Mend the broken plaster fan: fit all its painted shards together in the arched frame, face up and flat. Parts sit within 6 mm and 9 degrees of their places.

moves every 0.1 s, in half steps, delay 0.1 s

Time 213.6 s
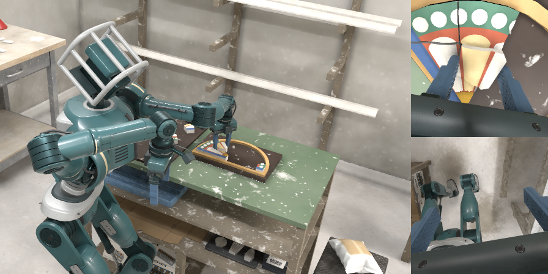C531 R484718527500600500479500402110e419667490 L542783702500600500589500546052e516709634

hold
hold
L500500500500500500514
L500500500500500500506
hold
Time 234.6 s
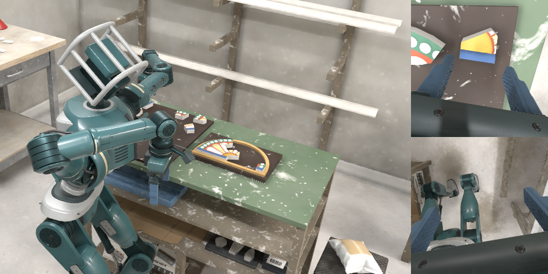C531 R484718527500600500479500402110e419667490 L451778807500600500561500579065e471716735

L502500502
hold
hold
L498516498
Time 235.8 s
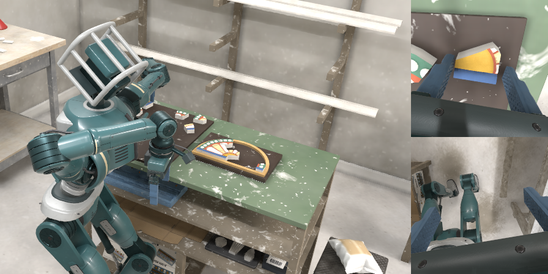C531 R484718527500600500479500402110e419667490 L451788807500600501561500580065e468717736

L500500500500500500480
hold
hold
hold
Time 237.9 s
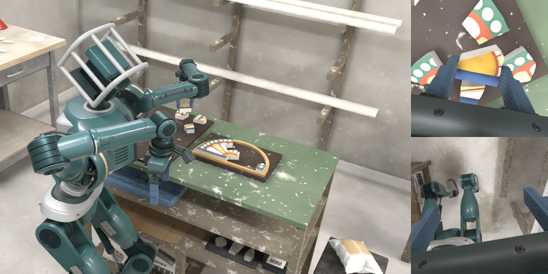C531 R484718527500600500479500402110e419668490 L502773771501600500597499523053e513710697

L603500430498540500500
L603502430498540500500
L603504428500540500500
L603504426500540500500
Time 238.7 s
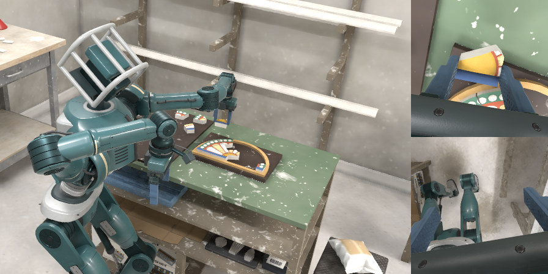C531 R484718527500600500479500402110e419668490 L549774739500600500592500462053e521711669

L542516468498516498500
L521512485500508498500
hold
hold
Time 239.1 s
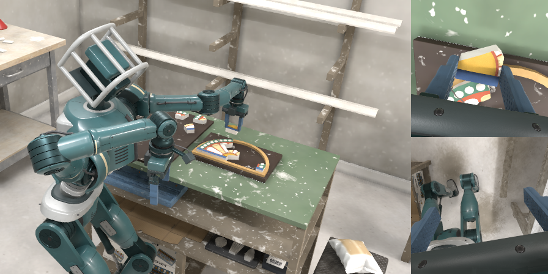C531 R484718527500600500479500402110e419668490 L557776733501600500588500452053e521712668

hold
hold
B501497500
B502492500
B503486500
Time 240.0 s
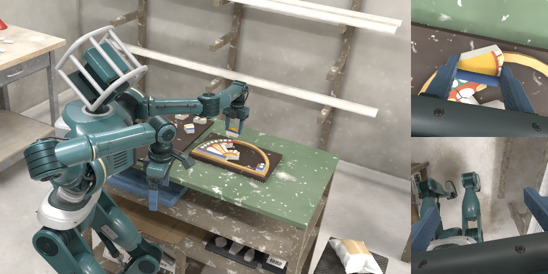C531 R484718519500600500479500402110e419668482 L557776725501600500588500452053e521712659

B508466500
L500500500 B508464500
B508463500
B508463500
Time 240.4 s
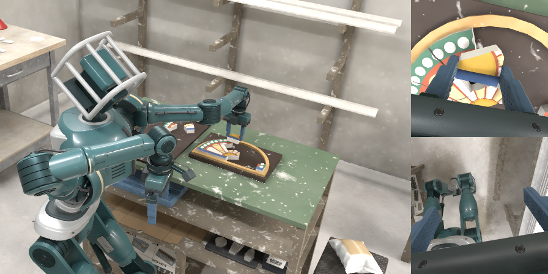C531 R485718504500600500479500402110e419668467 L557776711501600500588500452053e522712645

B508464500
B508466500
B507469500
B507473500
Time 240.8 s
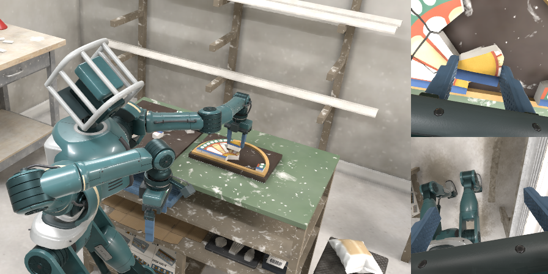C531 R485718486500600500479500402110e419668448 L557776693501600500588500452053e522712626

B506476500
B505480500
B503486500
B502492500
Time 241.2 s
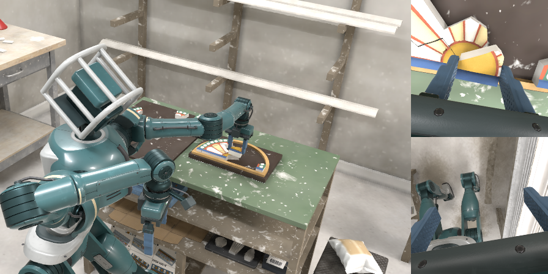C531 R485718477500600500479500402110e419668441 L557776684500600500588500452053e522712618

hold
hold
hold
hold
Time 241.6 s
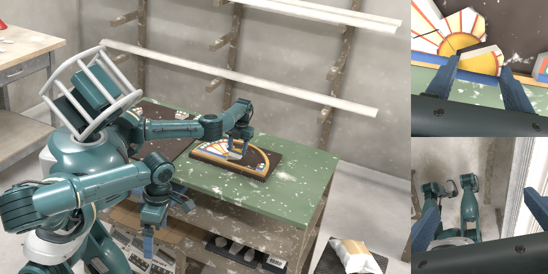C531 R485718475500600500479500402110e419668439 L557776682500600500588500452053e522712616

hold
L503512496500496500500
L505526495500490500500
L501530496
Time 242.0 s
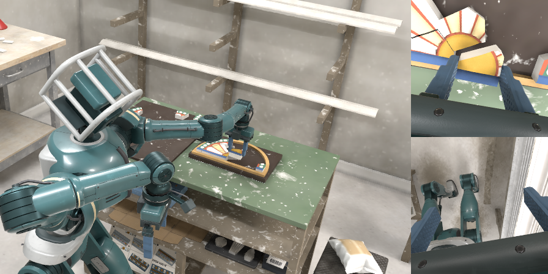C531 R485718475500600500479500402110e419668439 L558778682500600500589500454053e522713616

L494524501
L489512504
L487504504
L491504503
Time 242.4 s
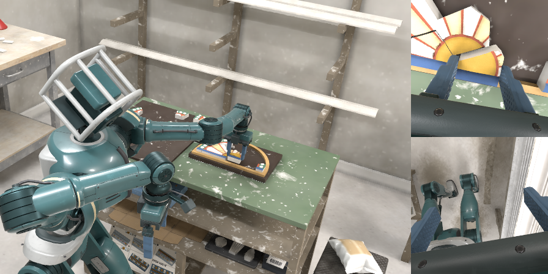C531 R485718475500600500479500402110e419668439 L556782682501600500590500456053e522715616

L496508501
L496508499
L494504499
hold
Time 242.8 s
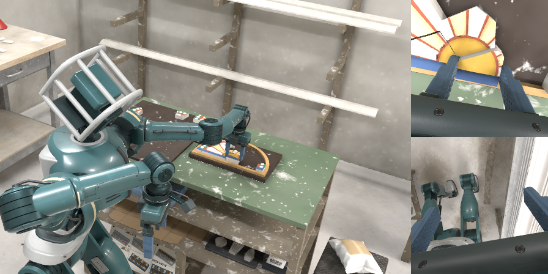C531 R485718475500600500479500402110e419668439 L555784682501600500590500456053e522716615

hold
hold
L502496500
L504494503
L505494505
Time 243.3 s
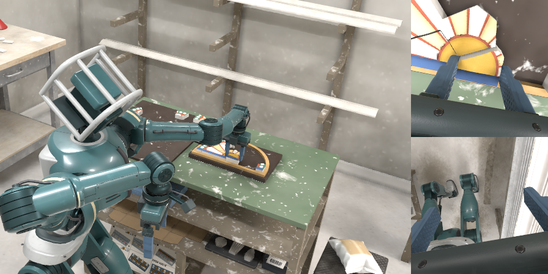C531 R485718475500600500479500402110e419668439 L555783682500600500590500456053e522716615

L505498505
L504502501
L500506498
L496504497
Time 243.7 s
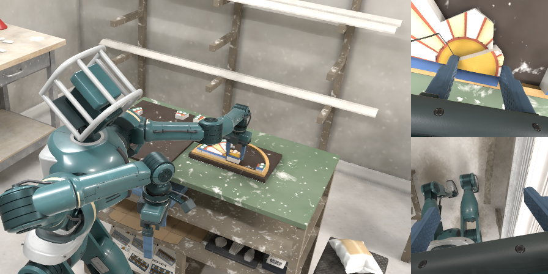C531 R485718475500600500479500402110e419668439 L556783682500600500590500456053e522716616

L494502497
hold
hold
hold
L500500500500498500514
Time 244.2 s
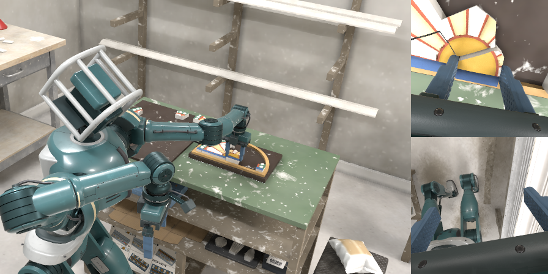C531 R485718475500600500479500402110e419668439 L555784682500600500590500456053e522716615

L500500500500498500506
hold
hold
L498488502
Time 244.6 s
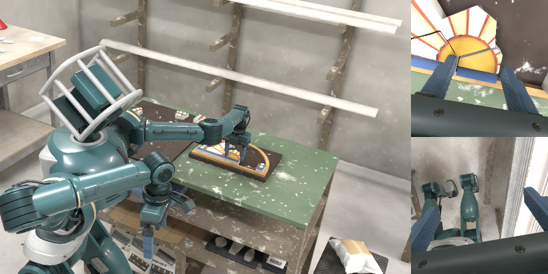C531 R485718475500600500479500402110e419668439 L555784682501600500590500457059e522716615

L491468503
L469460513
L435470528
L406484541500500500504
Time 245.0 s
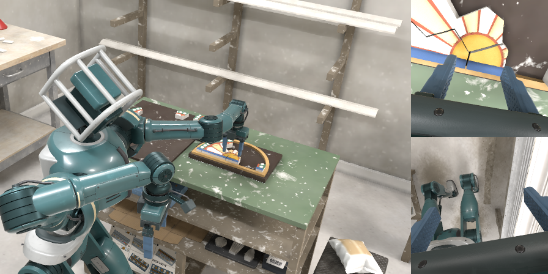C531 R485718475500600500479500402110e419668439 L551777684501600500590500457059e522713615

L390492551
L384496554
L382500551
L382502549
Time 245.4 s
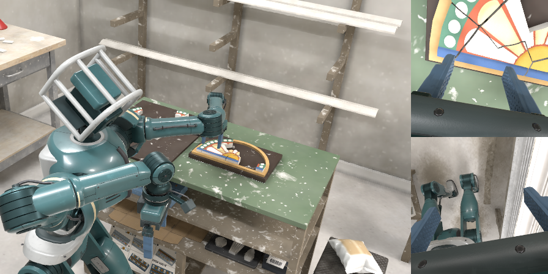C531 R485718475500600500479500402110e419668439 L527776694501600500590499457063e521709619

L384504550
L384502552
L386500554
L386500554
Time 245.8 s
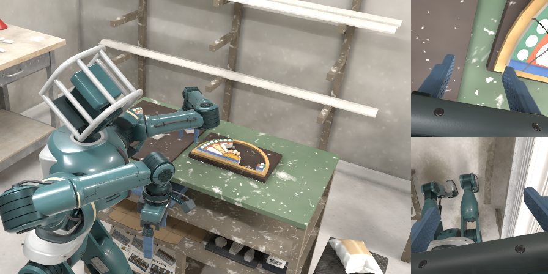C531 R485718475500600500479500402110e419668439 L502776705501600500590499457063e519708631

L386498554
L382498553500498500500
L384498554
L384500552
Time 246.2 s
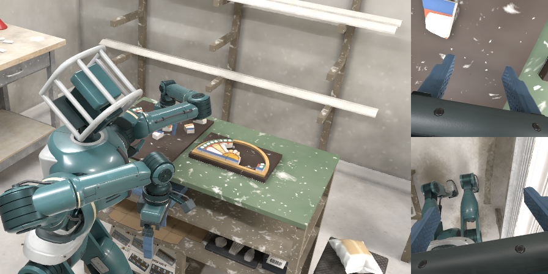C531 R485718475500600500479500402110e419668439 L477776716501600500590499457063e512708648

L384500552
L387502548
L393502545
L413506536
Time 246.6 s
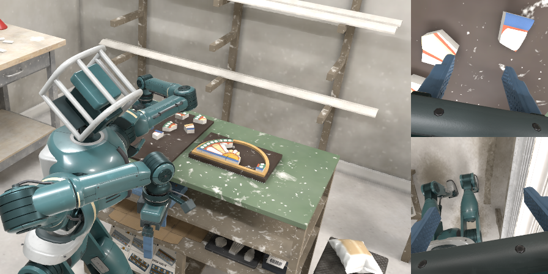C531 R485718475500600500479500402110e419668439 L453776726501600500590499457063e499709666

L439512524
L467512513
L487508506
L498502502
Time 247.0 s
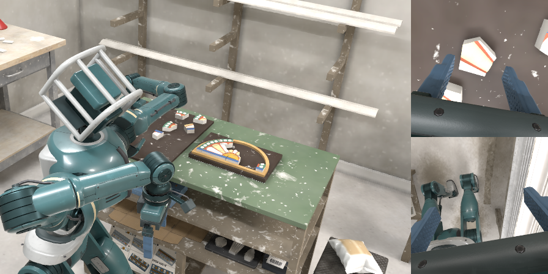C531 R485718475500600500479500402110e419668439 L441778731501600500590499457063e489711674

hold
hold
L500512498
L501526496
L499532496
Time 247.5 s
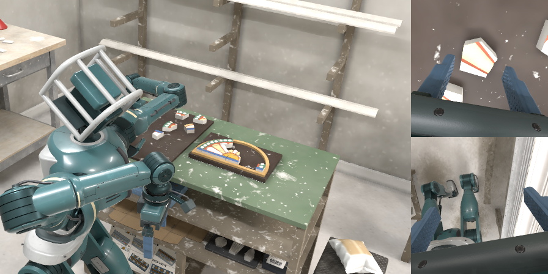C531 R485718475500600500479500402110e419668439 L441779731501600500590499457063e489711674

L498530498500498502500
L500528498
L500524498500500500500
L500514500
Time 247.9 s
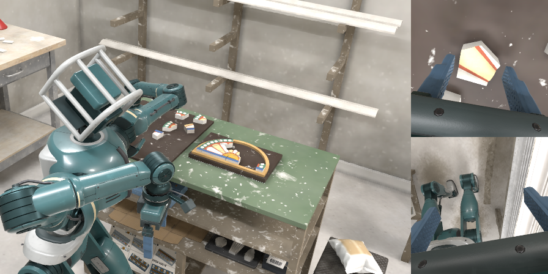C531 R485718475500600500479500402110e419668439 L441787730500600500591500458063e488712675

hold
hold
L500500498500500500479
hold
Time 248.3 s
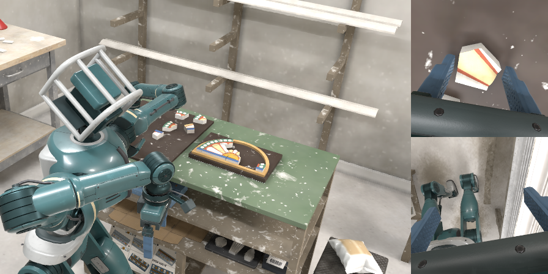C531 R485718475500600500479500402110e419668439 L441788730500600500591500458063e488712675

hold
hold
hold
hold
L500476500e507504495
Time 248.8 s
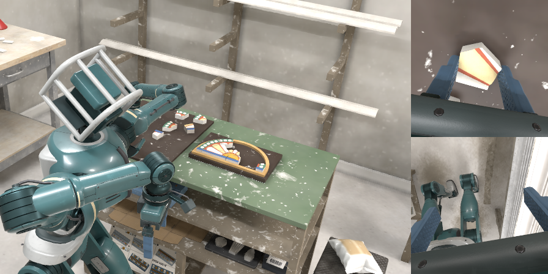C531 R485718475500600500479500402110e419668439 L441788730500600500591500458052e488712675

L506452499
L528442492500504500500
L553444486500510500500
L586460482500516500500
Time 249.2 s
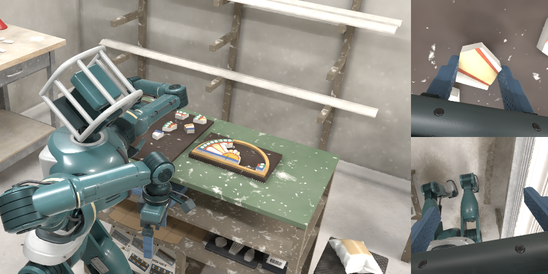C531 R485718475500600500479500402110e419668439 L443780729501600500590500457052e491711673

L611478478500522500500
L626492476500524500500
L628498475498524500500
L628502475498524500500e547502439
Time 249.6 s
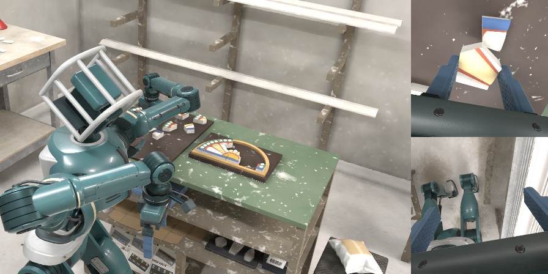C531 R485718475500600500479500402110e419668439 L465774725500600501583500444052e503708661

L630502475500524500500e543506438
L630502473500524500500e536504441
L629502471500524500500
L629500471500524498500
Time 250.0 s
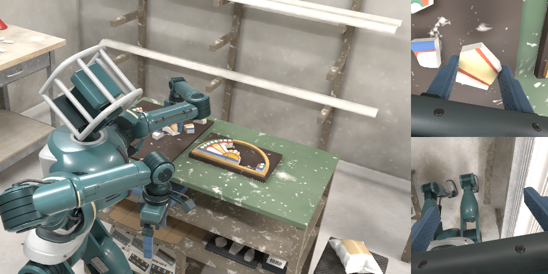C531 R485718475500600500479500402110e419668438 L493774720500600500572500430052e512709648

L630500473500524498500
L630498475500524500500
L630498475500524500500
L632498475500524498500
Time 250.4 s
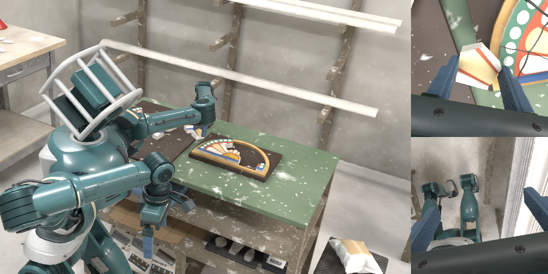C531 R485718475500600500479500402110e419668438 L521774714500600500558500419052e516710640

L630498475500522498500
L617500479500520498500
L606504483500520498500
L583510485498516498500
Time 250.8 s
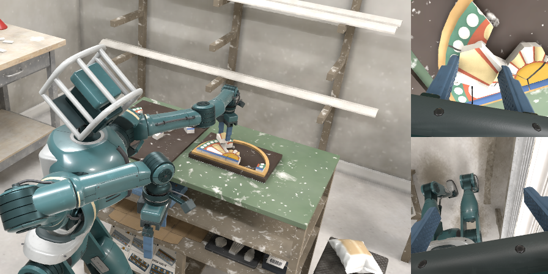C531 R485718475500600500479500402110e419668438 L548774709500600500544500410052e516712641

L559514487498512498500
L531512495500506498500
hold
L502500502
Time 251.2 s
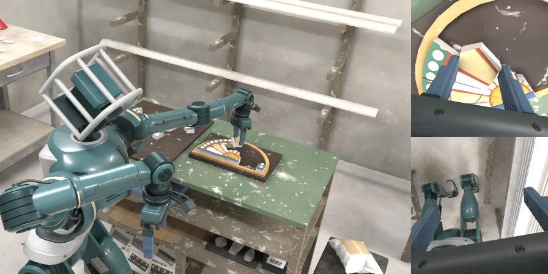C531 R485718475500600500479500402110e419668438 L561777706500600500535500406052e511717650

hold
hold
L496510499
L494520499
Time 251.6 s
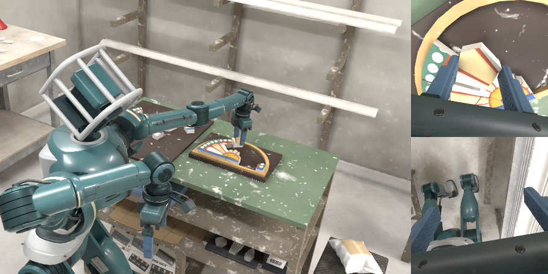C531 R485718475500600500479500402110e419668438 L562777706501600500535500406052e511717651

L492522497
L488518496
L485510495
L479504494
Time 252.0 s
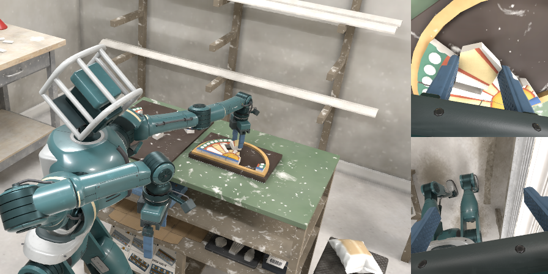C531 R485718475500600500479500402110e419668438 L560781706501600500535500406052e513718647

L477502492
L477504494
L484508497
L492512499
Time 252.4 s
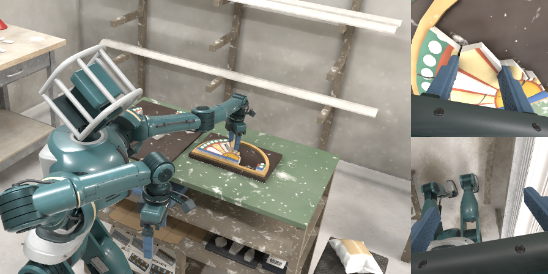C531 R485718475500600500479500402110e419668438 L555782705501600500535500406052e516717641

hold
hold
hold
L500500500500500500515
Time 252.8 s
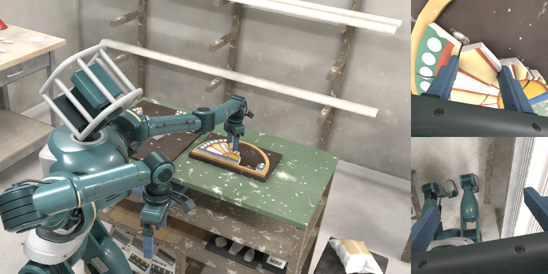C531 R485718475500600500479500402110e419668438 L554783704501600500535500406052e516718640

L500500500500500500506
hold
hold
L498496500
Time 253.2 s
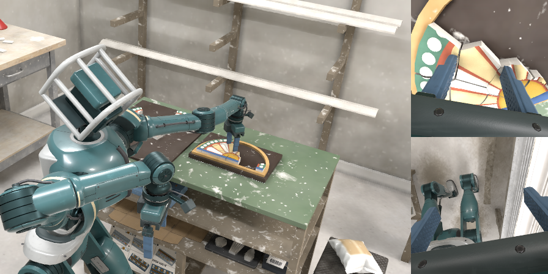C531 R485718475500600500479500402110e419668438 L554783704501600500535500406058e516718640

L494478501500496500500
L481462505500488500500
L449464516500462500500
L412478530500438500500
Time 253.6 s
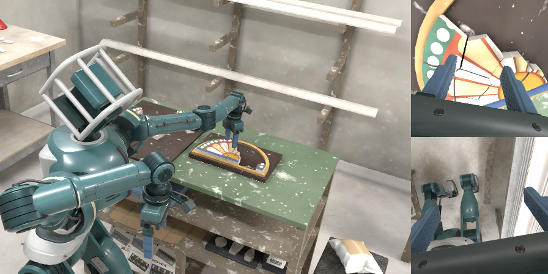C531 R485718475500600500479500402110e419668438 L551778705501600500542500409058e517715639

L388488538500420500500
L378494541500414500500
L373498542500410502500
L371500542498410502500
